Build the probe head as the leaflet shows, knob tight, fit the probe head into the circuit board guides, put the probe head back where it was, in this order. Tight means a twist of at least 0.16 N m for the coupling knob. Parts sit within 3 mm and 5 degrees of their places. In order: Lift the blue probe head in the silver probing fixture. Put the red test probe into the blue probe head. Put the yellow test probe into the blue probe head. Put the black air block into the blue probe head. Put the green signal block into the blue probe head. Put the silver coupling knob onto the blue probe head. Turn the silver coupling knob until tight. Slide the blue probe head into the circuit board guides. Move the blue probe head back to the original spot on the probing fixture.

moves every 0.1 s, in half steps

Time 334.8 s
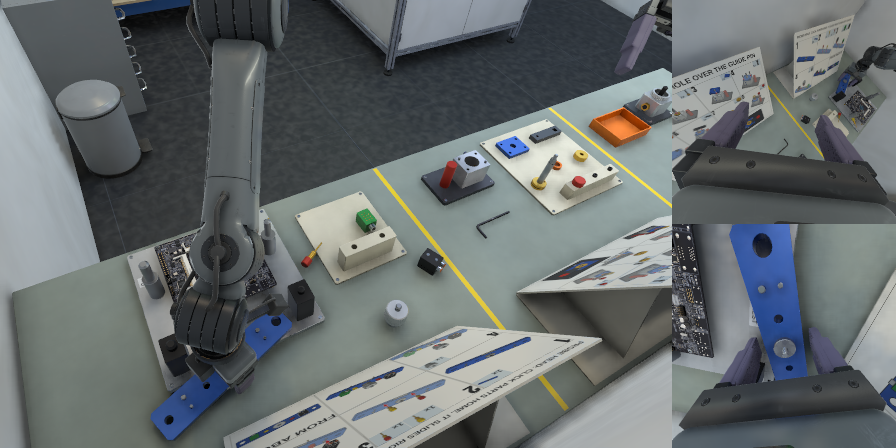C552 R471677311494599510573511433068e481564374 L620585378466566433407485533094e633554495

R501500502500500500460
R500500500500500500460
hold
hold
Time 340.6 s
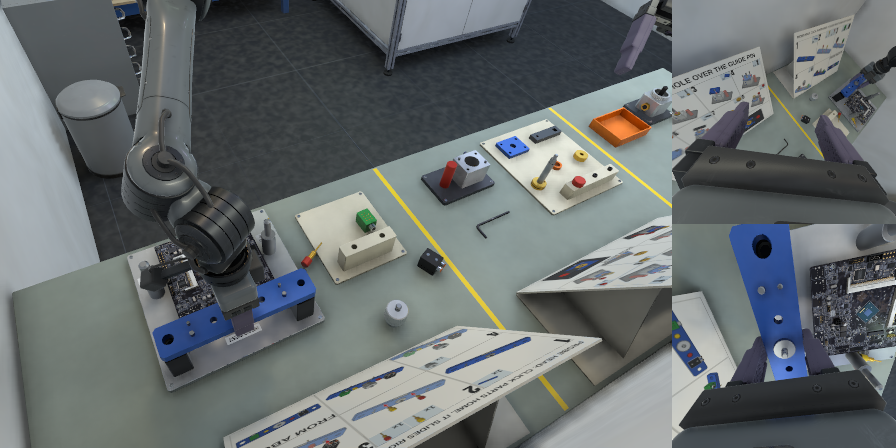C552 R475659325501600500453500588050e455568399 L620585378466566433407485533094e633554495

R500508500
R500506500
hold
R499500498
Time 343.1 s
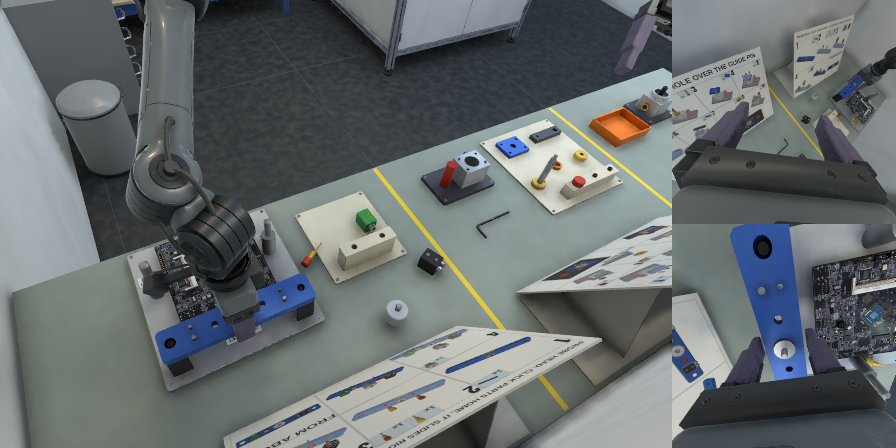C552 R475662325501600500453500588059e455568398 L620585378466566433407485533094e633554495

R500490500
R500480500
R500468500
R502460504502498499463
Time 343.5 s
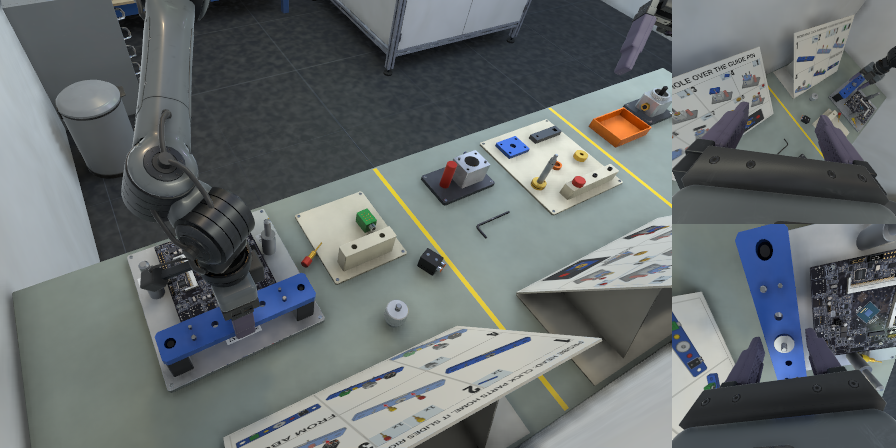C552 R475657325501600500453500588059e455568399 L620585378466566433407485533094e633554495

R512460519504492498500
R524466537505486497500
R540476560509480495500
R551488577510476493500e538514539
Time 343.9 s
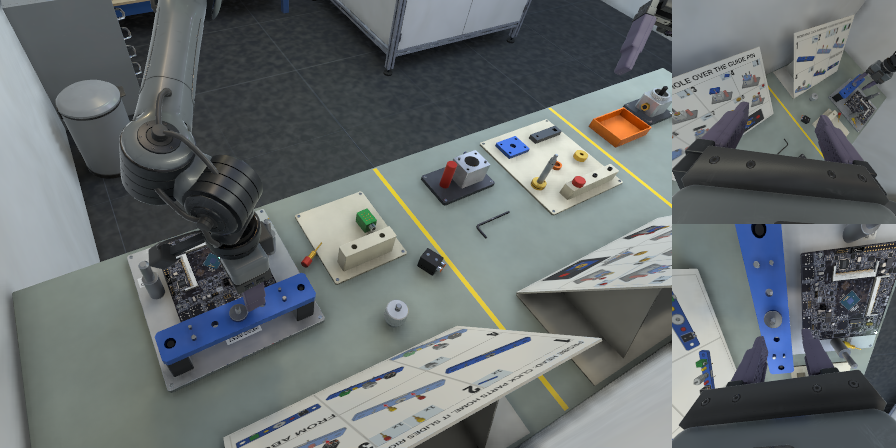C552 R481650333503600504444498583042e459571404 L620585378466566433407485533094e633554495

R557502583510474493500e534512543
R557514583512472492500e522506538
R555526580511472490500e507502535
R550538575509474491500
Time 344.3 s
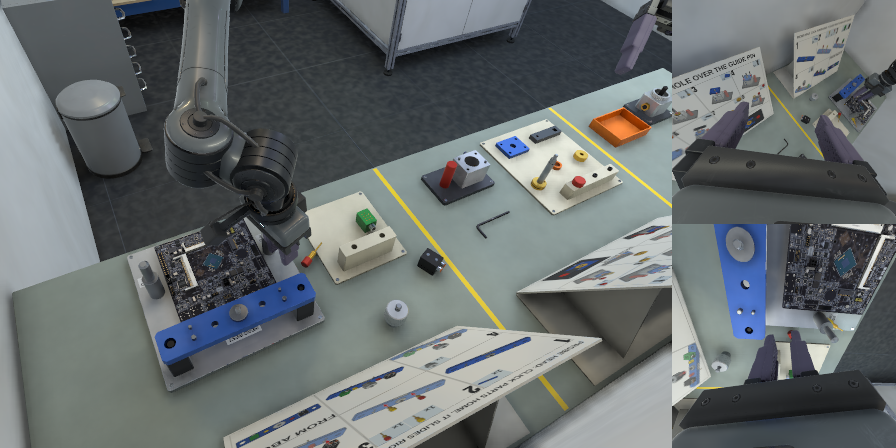C552 R493652351508599512428497569022e464572414 L620585378466566433407486533094e633554495

R543558566509474491500
R535568550508474489500
R520562530506480490500
R508550516504484491500
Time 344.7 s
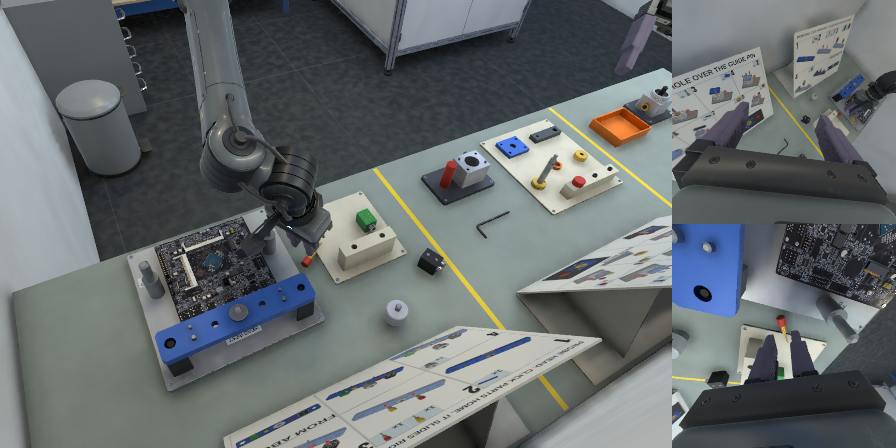C552 R501666362511597520416498555022e460571413 L620585378466566433407485533094e633554495

R502534504
R501518497
R499510498500500500500
R500508500
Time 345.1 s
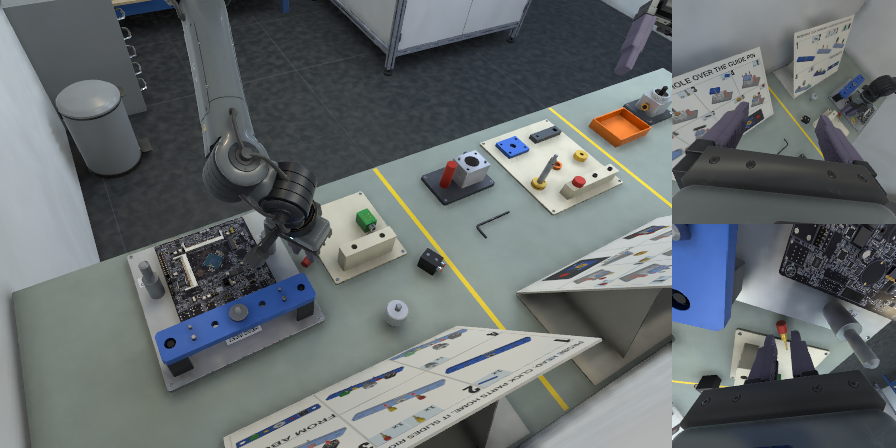C552 R501671363513597522414500551022e459571410 L620585378466566433407485533094e633554495

hold
hold
R500500500
hold
hold
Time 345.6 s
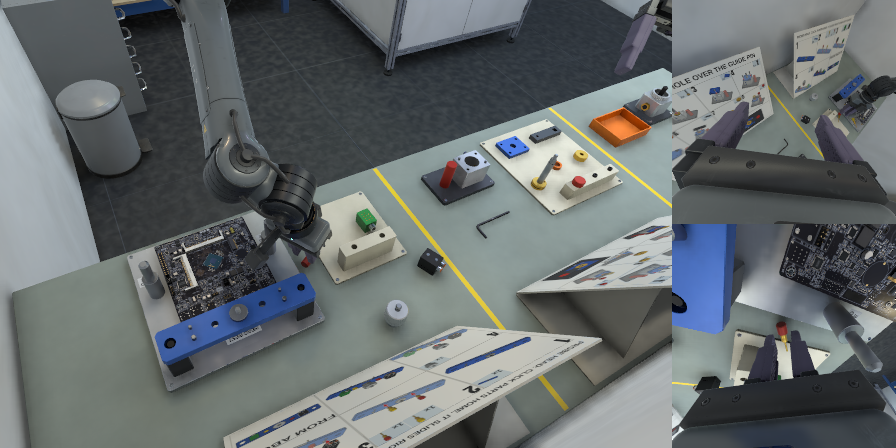C552 R501672363513597521414500552022e459571410 L620585378466566433407485533094e633554495

R502510499500498500500
R504522500498496501500
R504528498
R500530500e508502494
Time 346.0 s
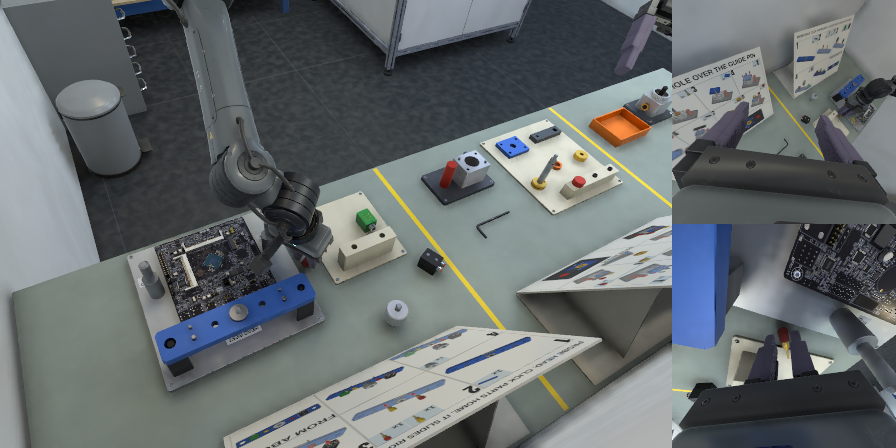C552 R502677363512597521413500550022e460571408 L620585378466566433407485533094e633554495

R499522498
R501512502
hold
hold
R500500500500500500478
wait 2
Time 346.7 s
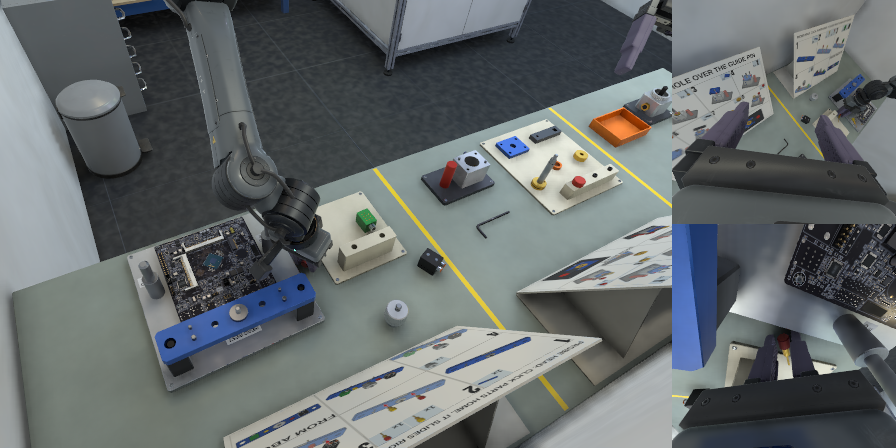C552 R501679363512597521413500550022e461571407 L620585378466566433407485533094e633554495

hold
hold
hold
hold
hold
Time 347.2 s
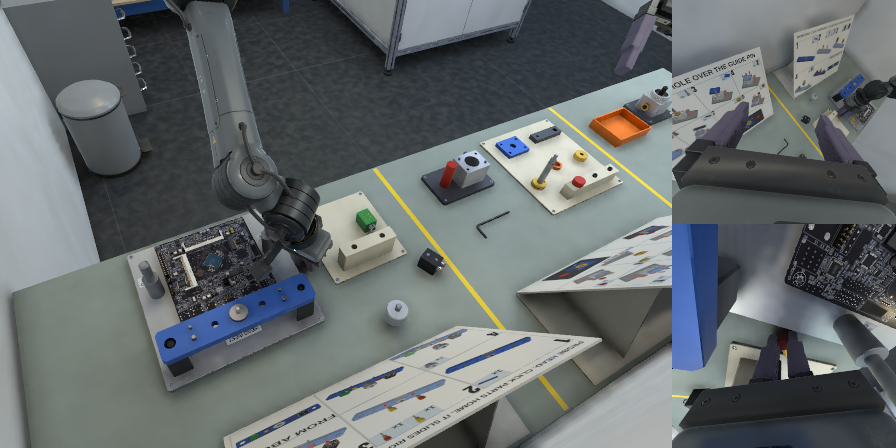C552 R501679363512597521413500550015e461571407 L620585378466566433407485533094e633554495

R500494500
R500486500
R500478500
R498472501497500499500
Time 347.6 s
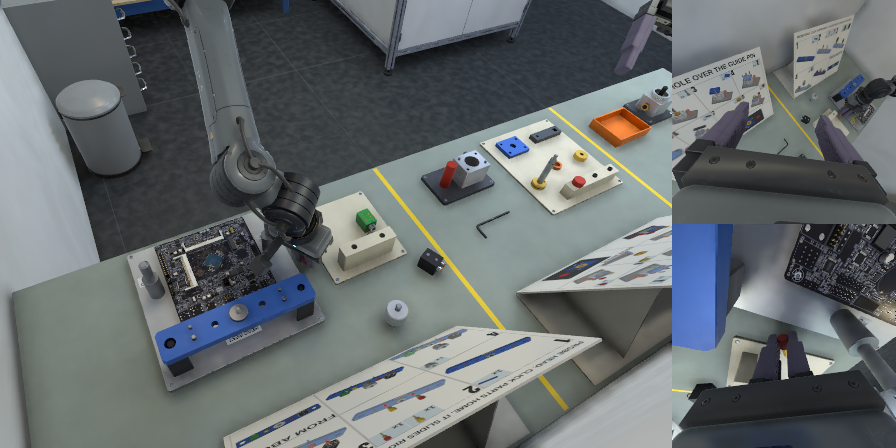C552 R501675363512597520413500550015e460571409 L620585378466566433407485533094e633554495

R497470495487494497500
R496468488475490495500
R493462477461486495500
R487456471454480494500e415462544
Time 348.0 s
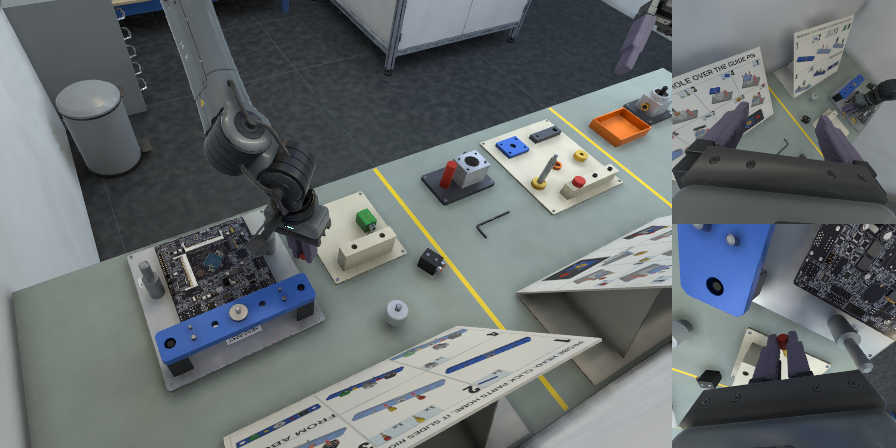C552 R500667359514599500409513540015e449568416 L620585378466566433407485533094e633554495

R487454466450478494500
R485454463448480495500
R482456462447480498500
R481456458446480501500e447462511
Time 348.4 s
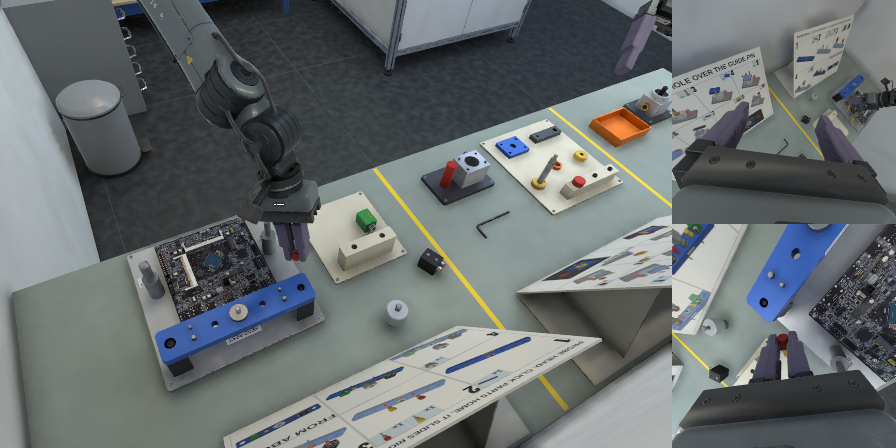C552 R497657351519592465405526517015e432558421 L620585378466566433407485533094e633554495

R480456456445482503500
R478458457446484505500
R474458455446484508500
R473460453446486508500
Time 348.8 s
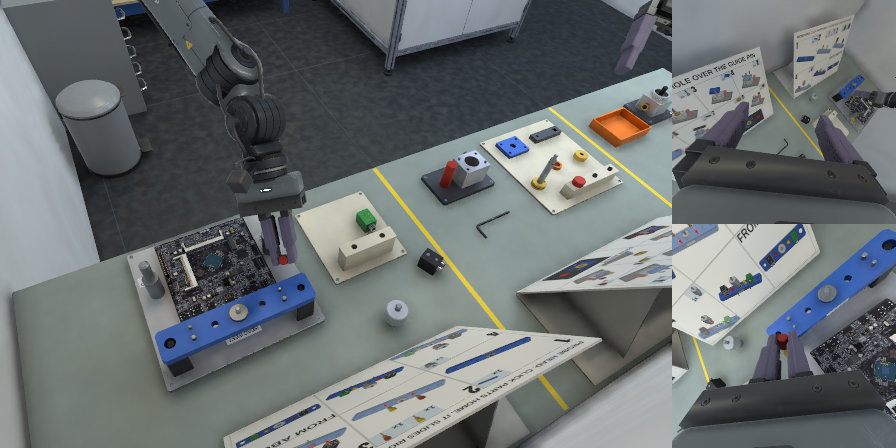C552 R492648341522572434403525494015e426553423 L620585378466566433407485533094e633554495

R473462453446488510500
R473464453446490512500
R473474453446492512500
R473484456448492513500
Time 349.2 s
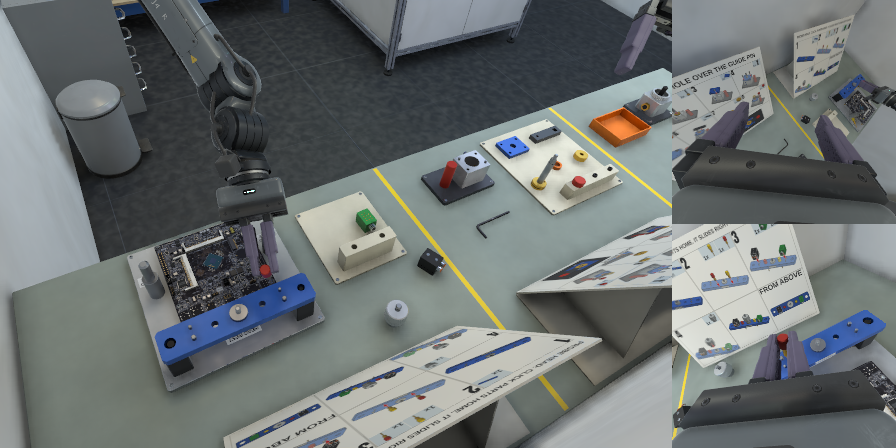C552 R486641331523542412403510479015e429555423 L620585378466566433407485533094e633554495

R482498469456494511500
R490512485466498509500
R498516496482500505500
R502514499
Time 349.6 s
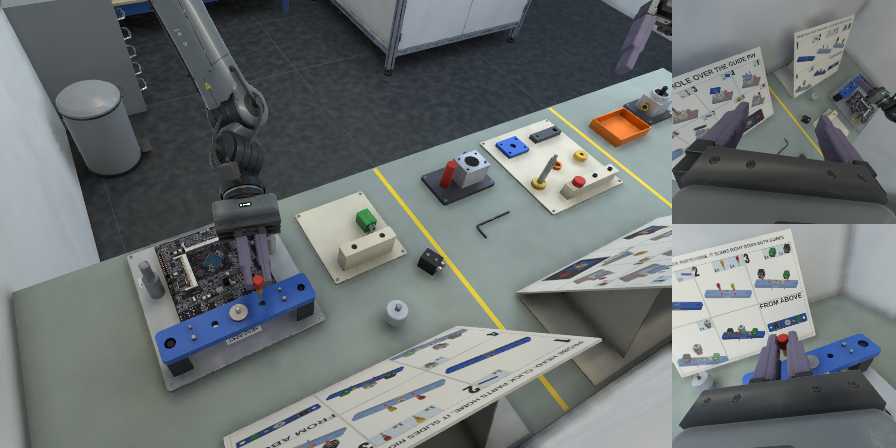C552 R484643328523525406403500476015e438562422 L620585378466566433407485533094e633554495

R499512498
R500508500
R500504500
R500502500
hold
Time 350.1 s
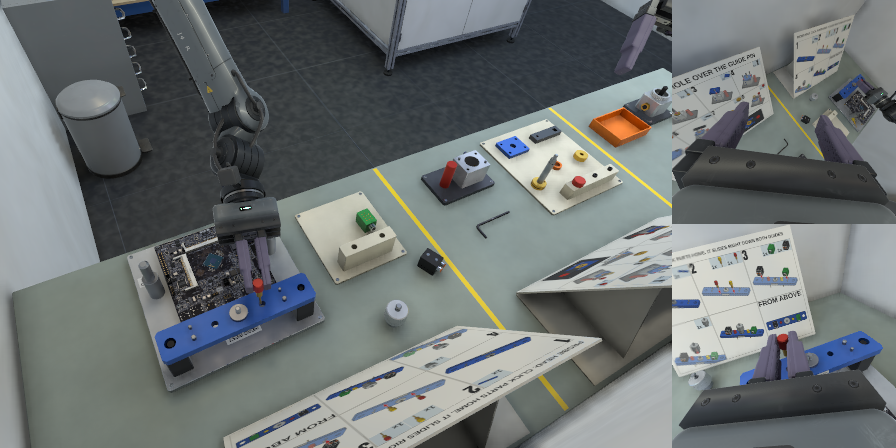C552 R484644328523525406403500476015e440563422 L620585378466566433407485533094e633554495

hold
hold
R500500500498500501500
R501502502
R502504504
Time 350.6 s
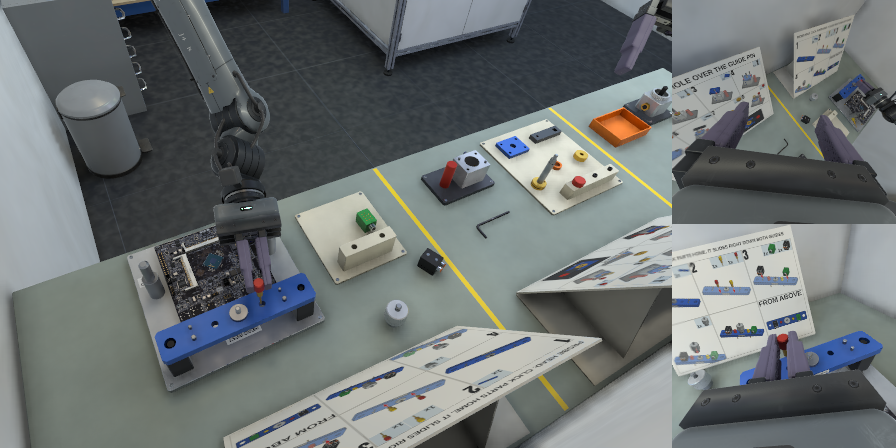C552 R484645328523524406403500476015e441563422 L620585378466566433407485533094e633554495

R501508502
R500510500
R503510501
R501512502
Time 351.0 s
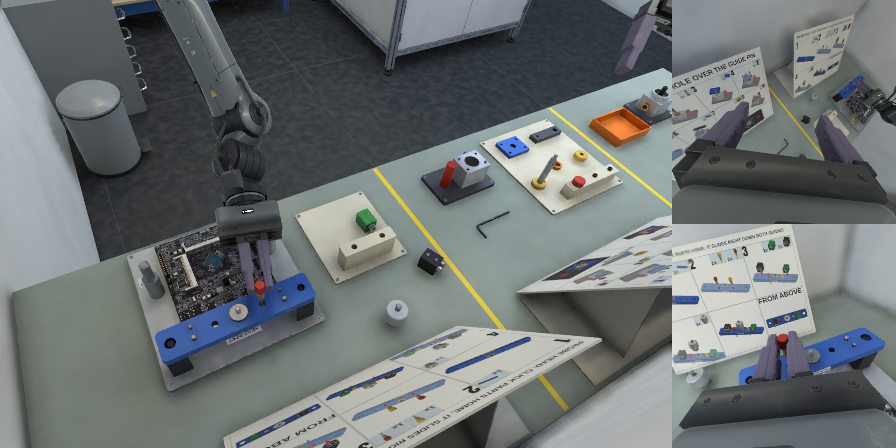C552 R485647328523524406403500476015e443564422 L620585378466566433407485533094e633554495

R500512500
R499510498
R499510498
R500512500
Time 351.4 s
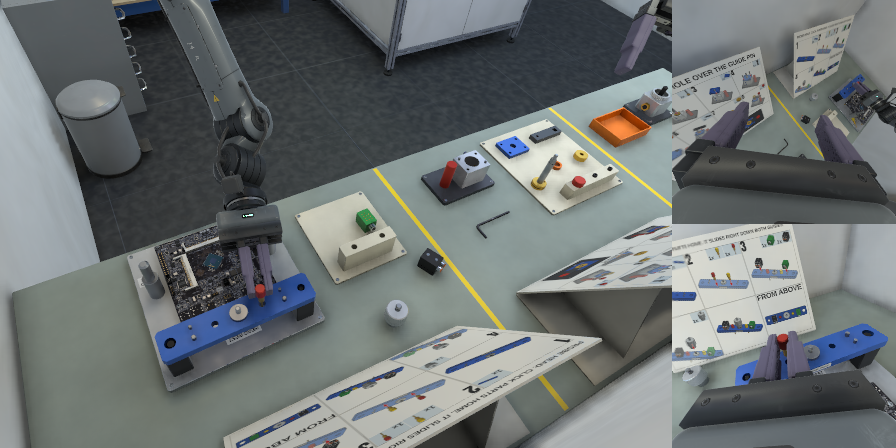C552 R485649328523524406403499476015e445566421 L620585378466566433407485533094e633554495

R500512500
R500512500
R500512500
R500510500
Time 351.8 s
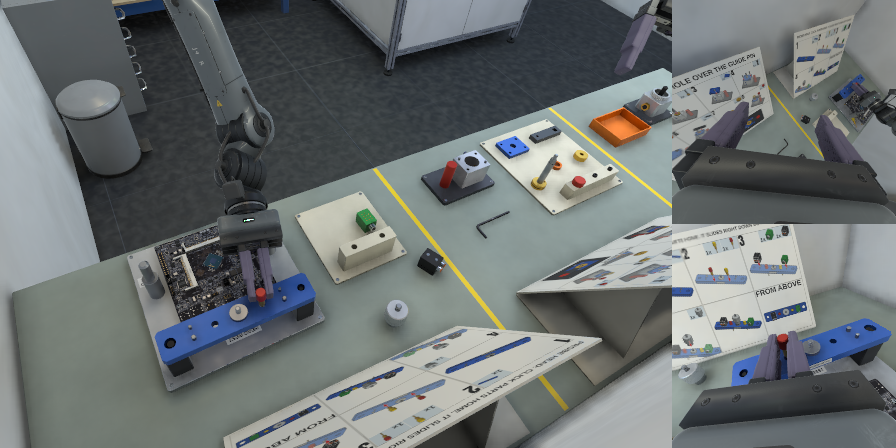C552 R485652328523524406403500476015e448567420 L620585378466566433407485533094e633554495

R498510501
R500512500
R500514500
R500516500
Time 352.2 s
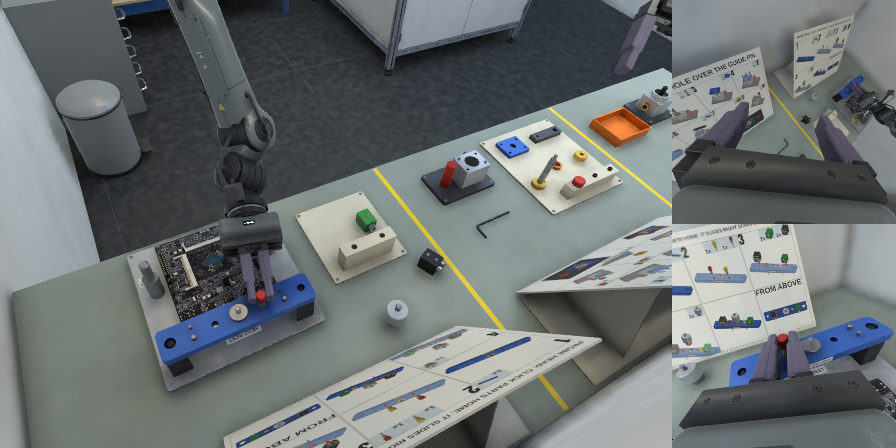C552 R485653328524523406403500476015e450568420 L620585378466566433407485533094e633554495

R499518503
hold
hold
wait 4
R501500502500500500500
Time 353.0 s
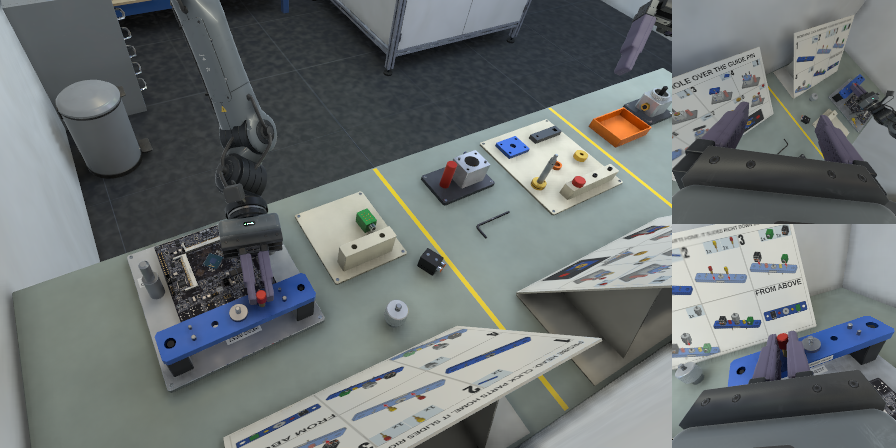C552 R485654328524522405403500476015e452569420 L620585378466566433407485533094e633554495

hold
hold
hold
R500500500500500500510
R500500500500500500508
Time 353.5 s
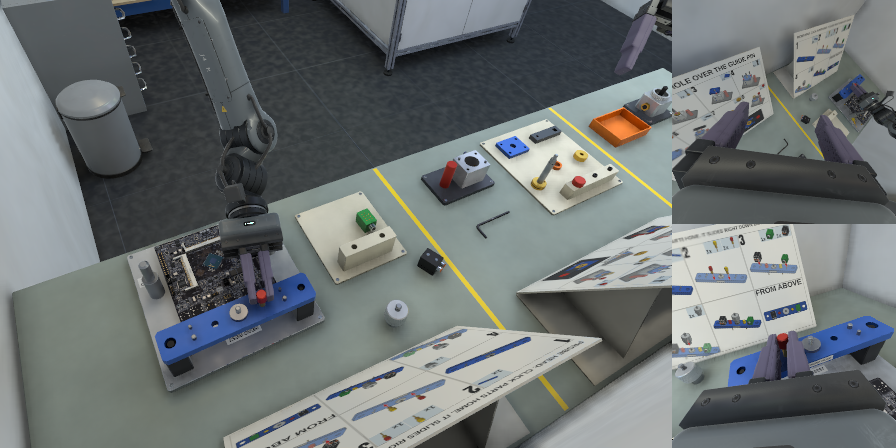C552 R485654328523522405403499476015e452569420 L620585378466566433407485533094e633554495

hold
hold
R500496496503500501500
R502482490505500502500
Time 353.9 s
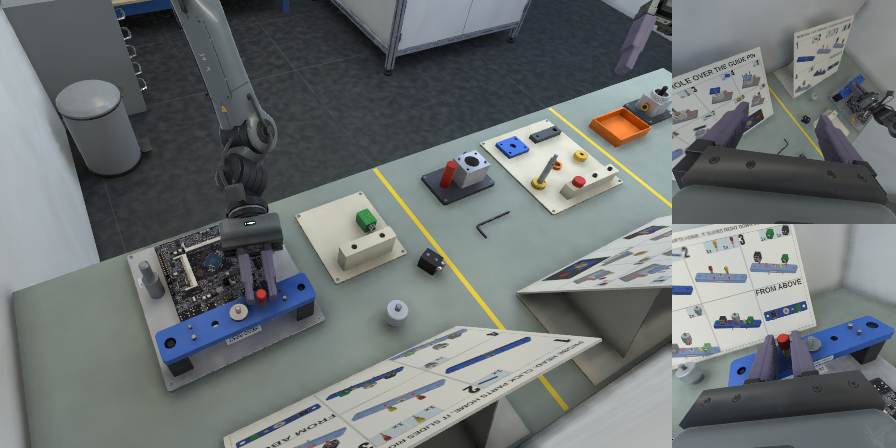C552 R485653328523522405403499476023e451568420 L620585378466566433407485533094e633554495

R501476488
R499486494
R502496499
hold
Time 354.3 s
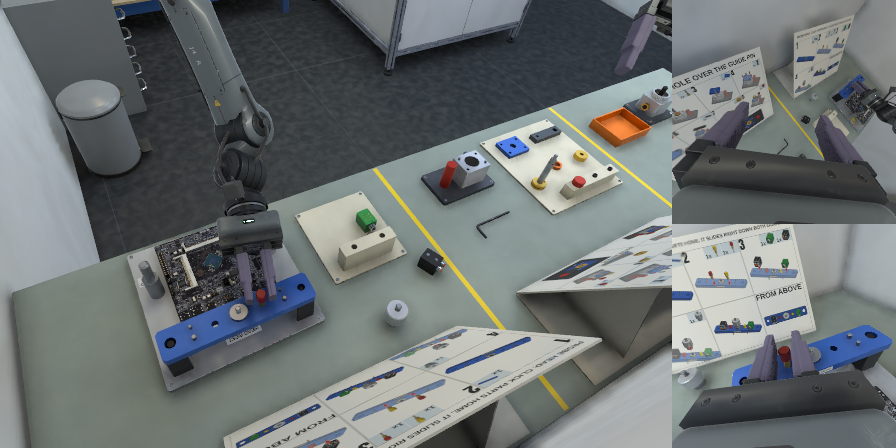C552 R485650326523524406403499476023e446566420 L620585378466566433407485533094e633554495

R500500500500500500477
hold
hold
hold
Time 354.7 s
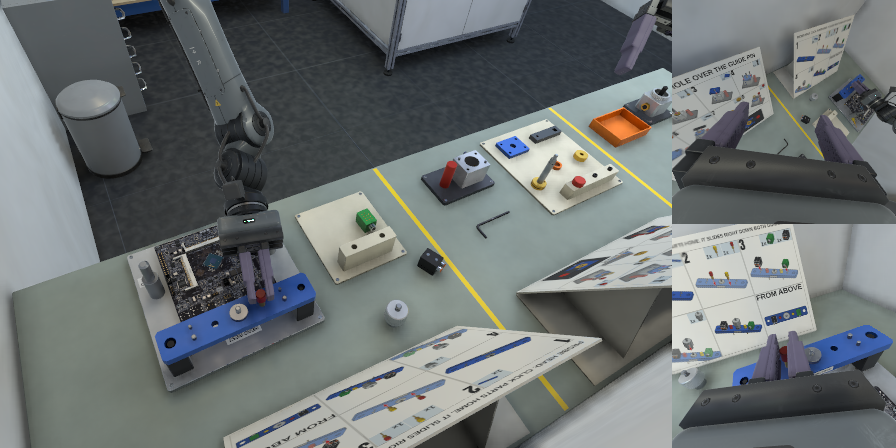C552 R485650326523524406403499476015e446566420 L620585378466566433407485533094e633554495

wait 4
R500502500
R500508500
R500512500
R498514501
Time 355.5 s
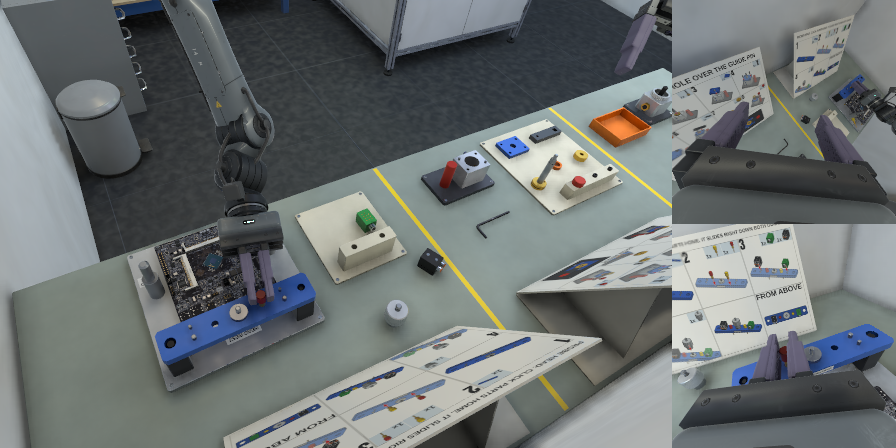C552 R485651326523524406403499476015e447567419 L620585378466566433407485533094e633554495

R498514501
R498514501
R500514500
R500512500
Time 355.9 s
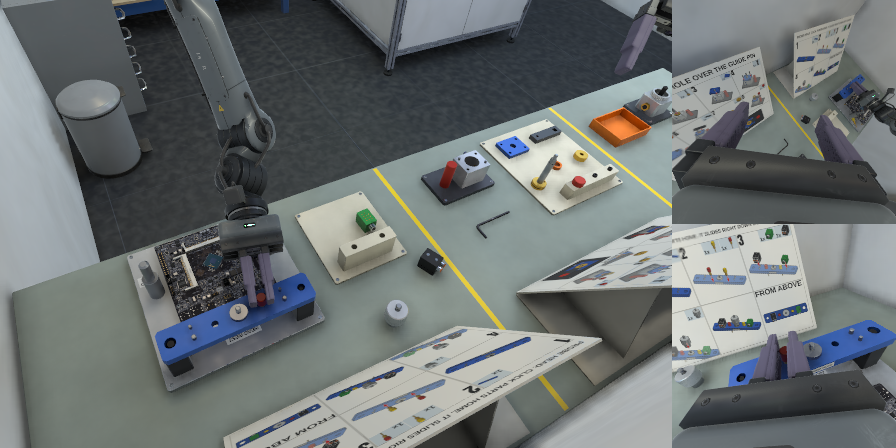C552 R485653326523524406403499476015e450568419 L620585378466566433407485533094e633554495

R498512501
R498512501
R498512501
R498512501
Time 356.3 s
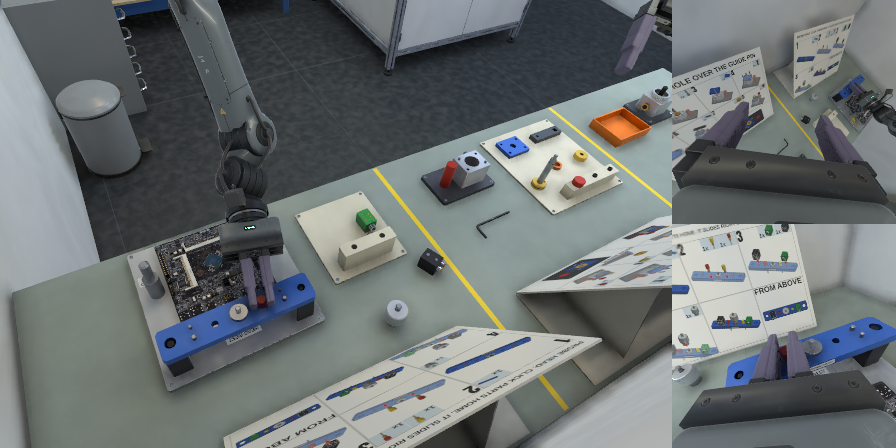C552 R485654326524523406403499476015e451569418 L620585378466566433407485533094e633554495

R498514501
R498518501
hold
hold
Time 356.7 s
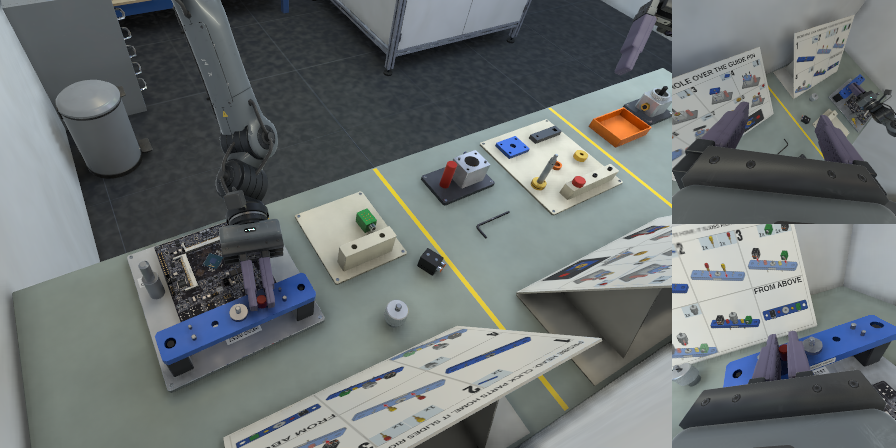C552 R485655326524523406403500476015e453569418 L620585378466566433407485533094e633554495

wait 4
R501500502500500500500
hold
hold
hold
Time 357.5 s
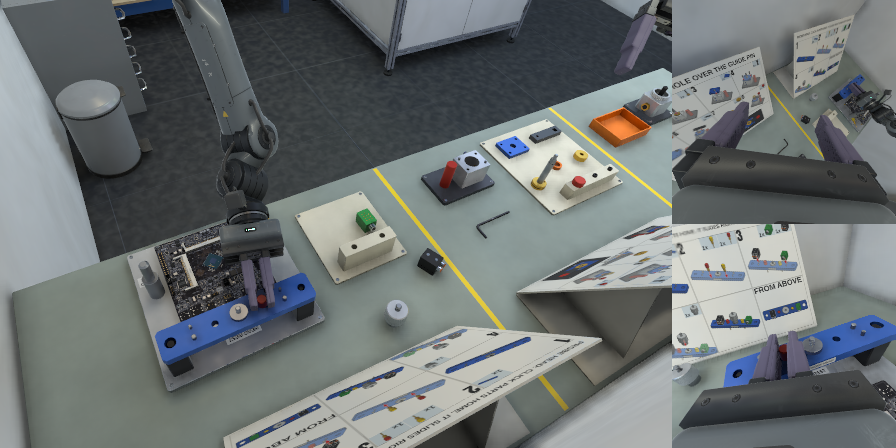C552 R485655326523523405403500476015e453569418 L620585378466566433407485533094e633554495

R500500500500500500510
R500500500500500500508
hold
hold
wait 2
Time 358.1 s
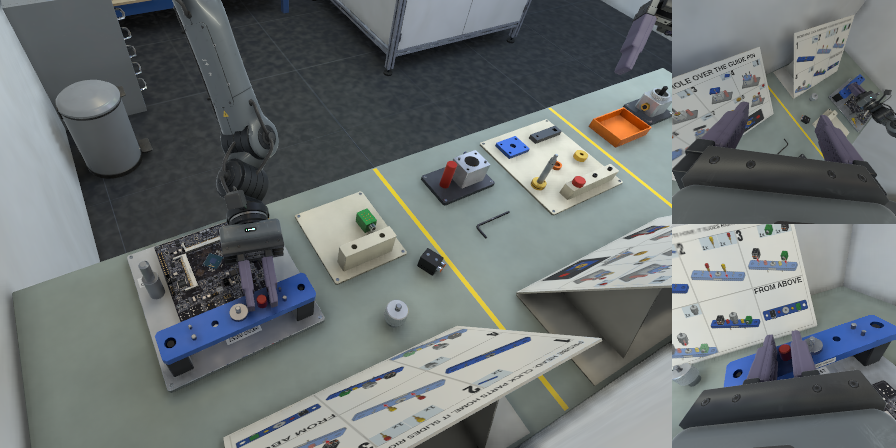C552 R485655326523523405403500476023e453569418 L620585378466566433407485533094e633554495

R499494503503500501500
R496476509
R492462515503500501500
R495460516
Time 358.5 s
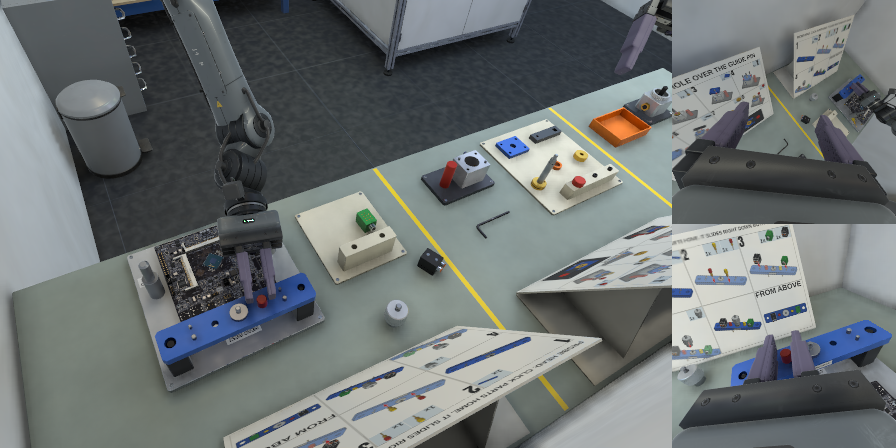C552 R484650328523524406403499476023e446566420 L620585378466566433407485533094e633554495

R498468510
R499484503
hold
hold
R500500500500500500477
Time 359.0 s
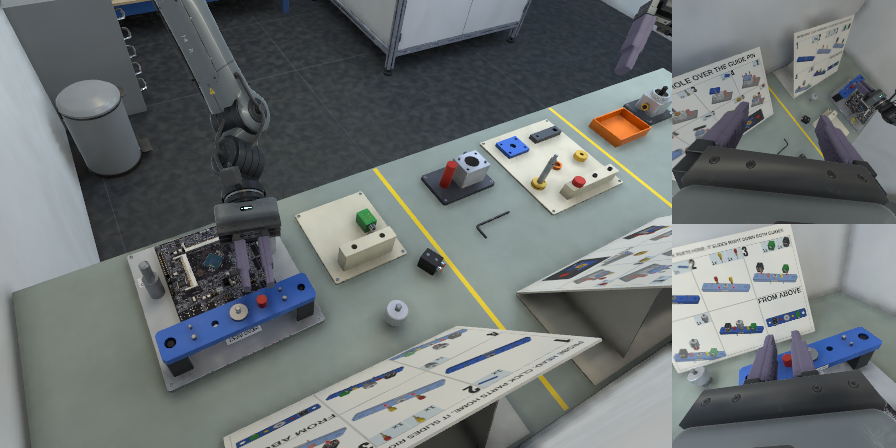C552 R484646329523525406403499476023e441564422 L620585378466566433407485533094e633554495

hold
hold
hold
hold
hold
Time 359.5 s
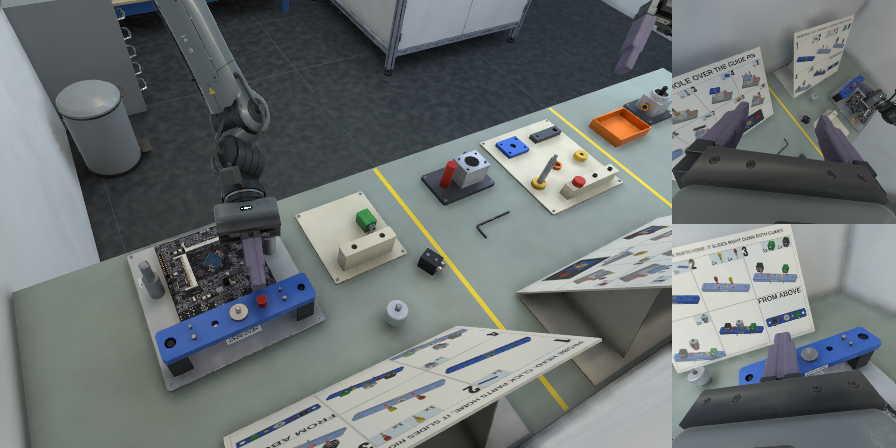C552 R484646329523525406403499476000e441564422 L620585378466566433407485533094e633554495

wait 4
R502502499
R502504499
R503506501
R501508502
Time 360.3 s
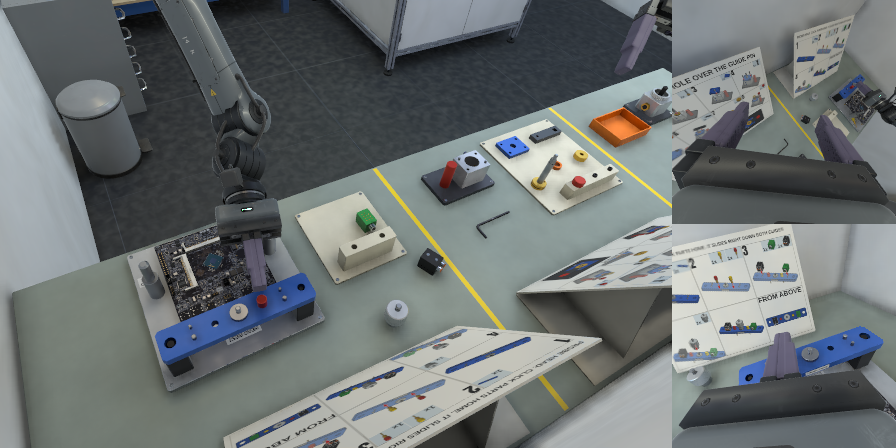C552 R484647329523525406403499476000e442564422 L620585378466566433407485533094e633554495

R500510500
R500510500
R500508500
R500508500
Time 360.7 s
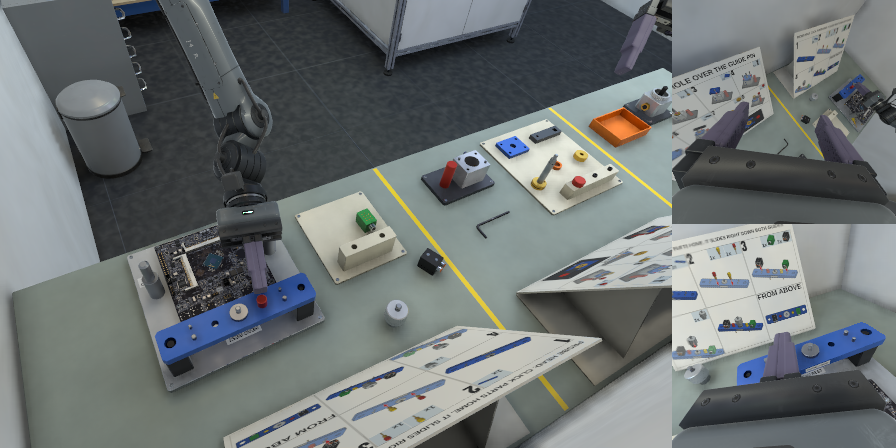C552 R484649329523525406403499476000e444565421 L620585378466566433407485533094e633554495

R499508498
R500508500
R500510500
R500510500
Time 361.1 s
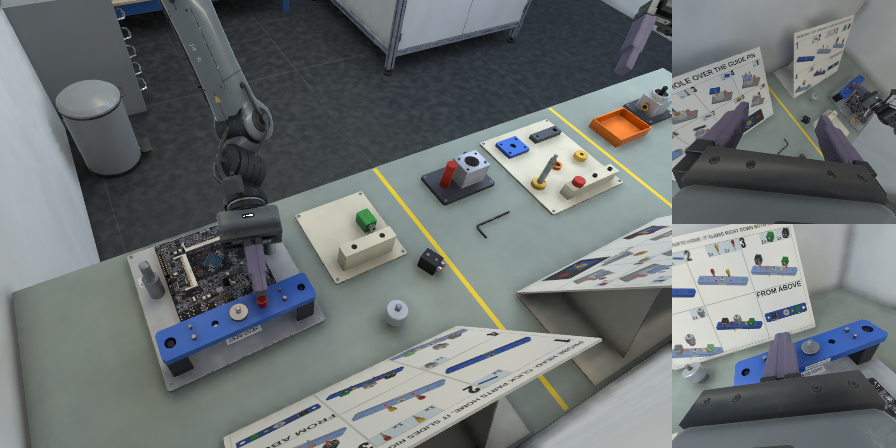C552 R484651329523525406403499476000e446566421 L620585378466566433407485533094e633554495

R500508500
R500508500
R499512503500500500500
R500516504
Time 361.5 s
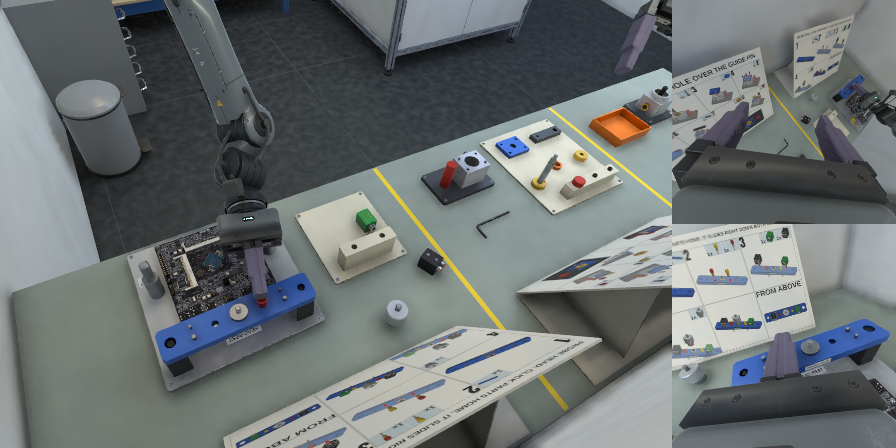C552 R484652329523523405403499476000e448567420 L620585377466566433407485533094e633554495

R501520506
R501502502500500500500
R500502509504500500500
hold
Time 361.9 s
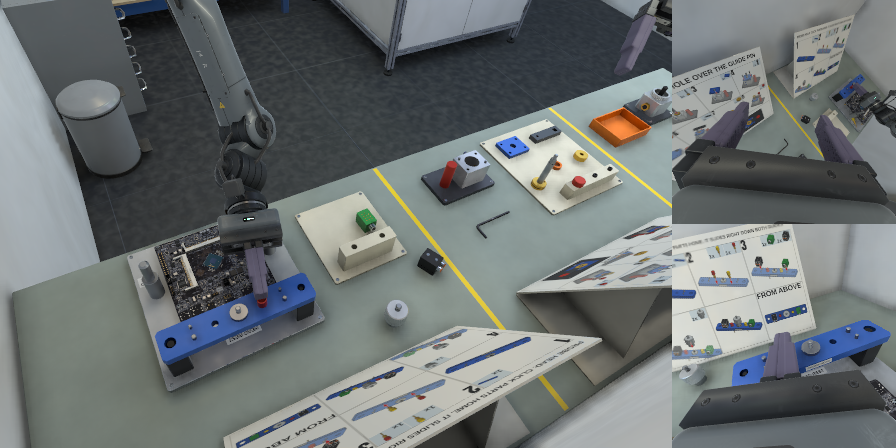C552 R485652329523522405403500476000e449567420 L620585378466566433407485533094e633554495

hold
hold
hold
R499502503503500501500
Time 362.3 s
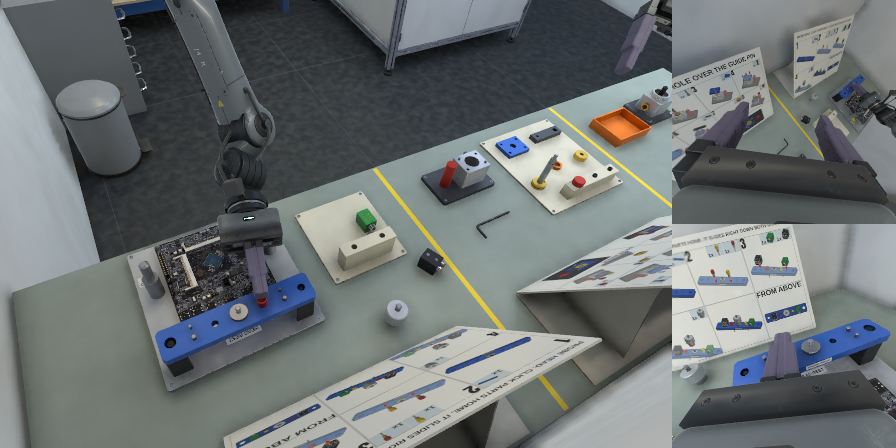C552 R485651329523523405403500476000e448567421 L620585378466566433407485533094e633554495

R499496503
R499490503503500501500
R498480501
R500470500500500500514
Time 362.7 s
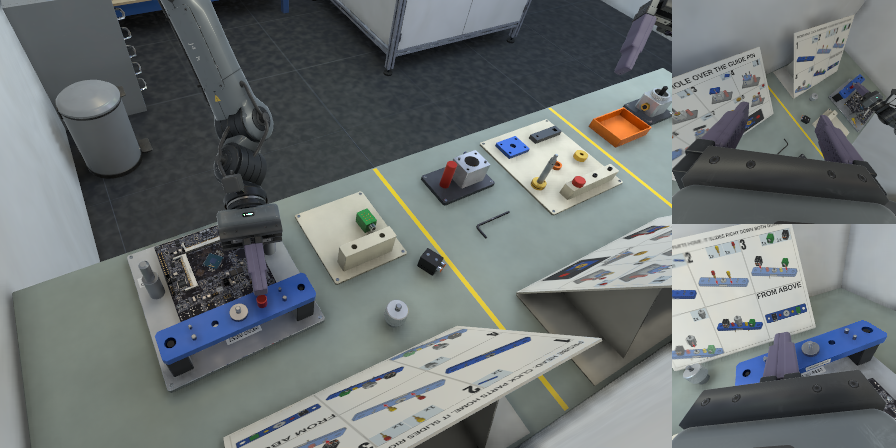C552 R484649329523524406403500476000e444565421 L620585378466566433407485533094e633554495

R497456508505500502500
R498444522513502503500
R496442549519504502500
R497448576522506502500
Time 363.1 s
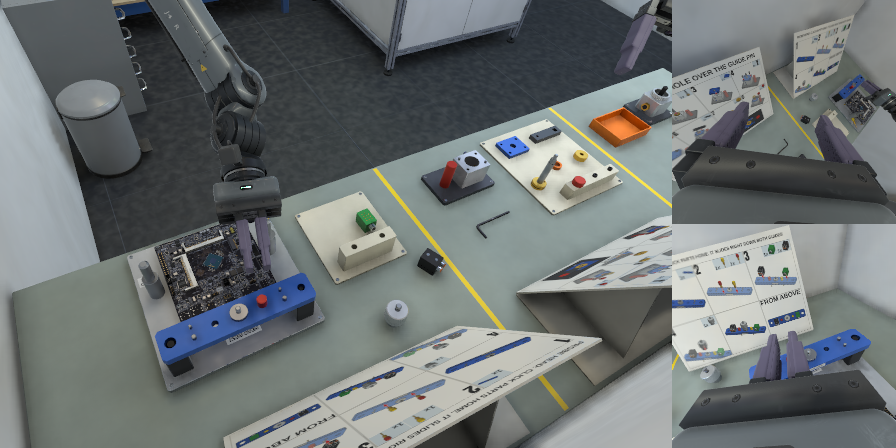C552 R484638335521533408402501478014e431557425 L620585378466566433407485533094e633554495

R494466593522506502500
R495486599522508502500
R496512601522508502500
R495534599522508502500
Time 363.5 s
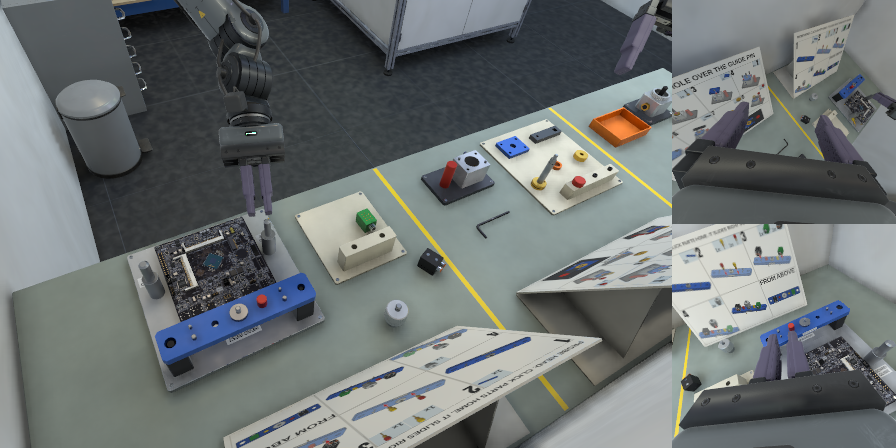C552 R483635357515549414401502484014e423548436 L620585378466566433407485533094e633554495

R494556589522508504500
R496576574522508504500
R496592554522510504500
R497598538522510504500
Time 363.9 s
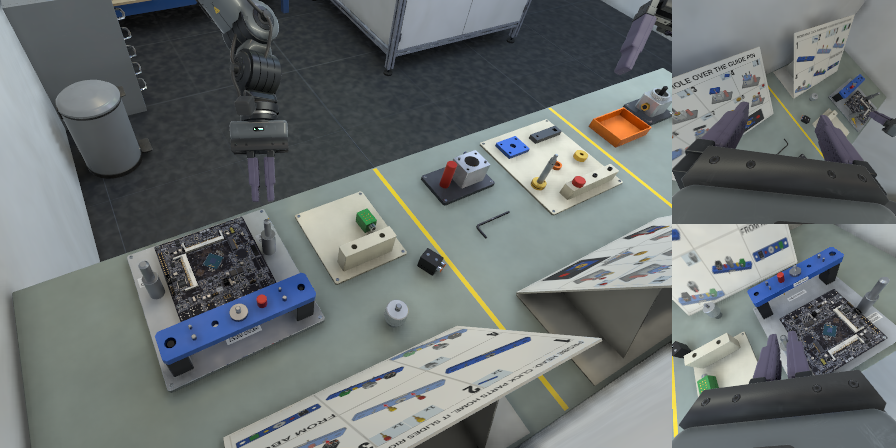C552 R481651374508564423400501491014e429551443 L620585378466566433407485533094e633554495

R498582522520508503500
R497560511514506502500
R497542504510504502500
R500528500
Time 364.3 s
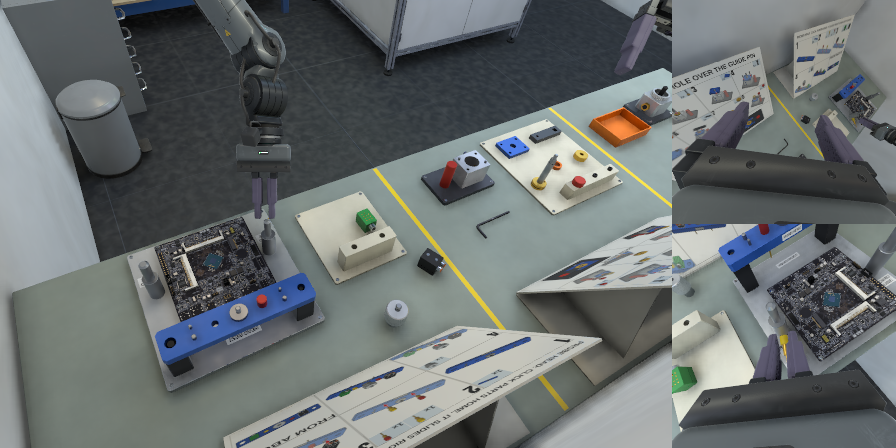C552 R481665377503572430400500495014e436556441 L620585378466566433407485533094e633554495

R500516500500500500500
R500510500
R500506500
hold
